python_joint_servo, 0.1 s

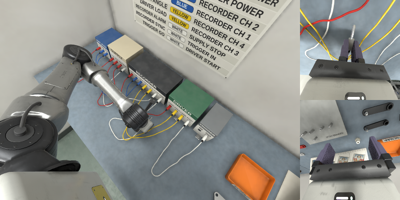R joints 8 83 -23 122 76 -81 35, 356 -446 957, 0 0 -100, 0 100 0, 94. L joints 56 58 -95 141 -140 84 93, 311 220 886, 21 2 -98, 11 -99 1, 12. Torso joints 381. Base. Head 50 62. Camera 201 49 1511, 30 36 -88, 77 -64 0
right.servo_j([0.141, 1.456, -0.404, 2.134, 1.332, -1.413, 0.611])
right.gripper.move(0.094)
left.servo_j([0.986, 1.012, -1.659, 2.453, -2.436, 1.458, 1.627])
left.gripper.move(0.012)
torso.move(0.381)
base.move(0.000, 0.000, 0.000)
head.move(0.871, 1.081)

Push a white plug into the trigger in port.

right.servo_j([0.142, 1.459, -0.403, 2.134, 1.335, -1.414, 0.611])
left.servo_j([1.016, 0.969, -1.649, 2.468, -2.399, 1.500, 1.647])
left.gripper.move(0.000)
torso.move(0.380)
